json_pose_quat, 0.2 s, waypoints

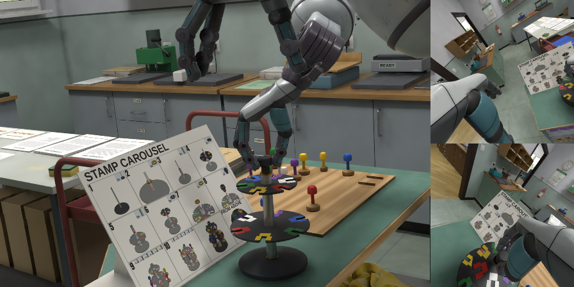R 612 243 241, 0 1 -100, 98 17 0, 22, tips 17 37 153, 35 78 154, 8 80 154. L 511 606 489, 0 0 -100, -100 0 0, 119, tips 21 14 152, 30 -130 154, 6 -130 154. Base. Camera 241 1377 590, 38 -89 -25, -93 -37 -10
{"right": {"position": [0.612, 0.243, 0.241], "rotation": [0.002, -0.643, -0.766, -0.004], "gripper": 0.022, "thumb": [0.017, 0.037, 0.153], "index": [0.035, 0.078, 0.154], "middle": [0.008, 0.080, 0.154]}, "left": {"position": [0.511, 0.606, 0.489], "rotation": [0.001, 0.707, -0.707, -0.001], "gripper": 0.119, "thumb": [0.021, 0.014, 0.152], "index": [0.030, -0.130, 0.154], "middle": [0.006, -0.130, 0.154]}, "base": [0.000, 0.000, 0.000]}

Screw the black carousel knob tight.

{"right": {"position": [0.612, 0.242, 0.241], "rotation": [0.001, -0.641, -0.768, -0.003], "gripper": 0.024, "thumb": [0.017, 0.036, 0.153], "index": [0.035, 0.079, 0.154], "middle": [0.009, 0.081, 0.154]}, "left": {"position": [0.511, 0.605, 0.489]}}
